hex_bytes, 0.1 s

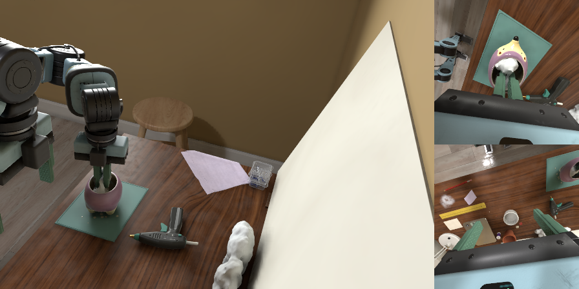R -230 454 477, 0 100 0, 27 0 96, 110. L -187 677 792, 0 100 -1, 100 0 -1, 7. Camera 753, 7 56 83, 99 -13 0

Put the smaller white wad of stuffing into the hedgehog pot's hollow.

8008008008008008000007FD7FA849800800800ECE
